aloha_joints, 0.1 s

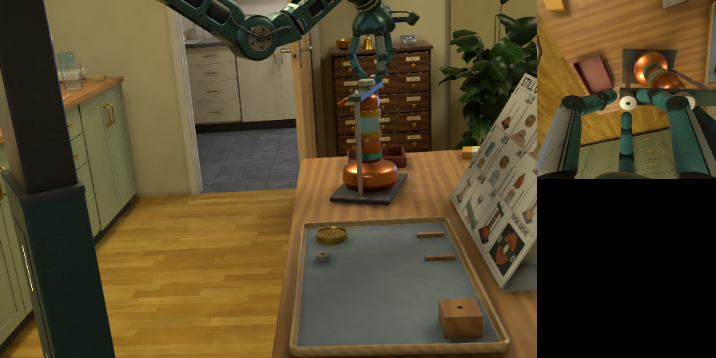R joints 7 45 78 9 -84 168, 651 -51 261, 0 0 -100, -99 -12 0, 35, tips 0 -25 152, 23 13 153, -22 13 152. Torso joints 843. Base. Camera -283 -1184 484, 46 83 -30, 86 -50 -9
[0.120, 0.780, 1.365, 0.157, -1.462, 2.936, 0.24, 0.000, -0.025, 0.152, 0.023, 0.013, 0.153, -0.022, 0.013, 0.152, 0.843, 0.000, 0.000, 0.000]

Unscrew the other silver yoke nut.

[0.120, 0.781, 1.364, 0.159, -1.463, 2.931, 0.21, 0.000, -0.023, 0.152, 0.019, 0.011, 0.152, -0.020, 0.011, 0.152, 0.843, 0.000, 0.000, 0.000]
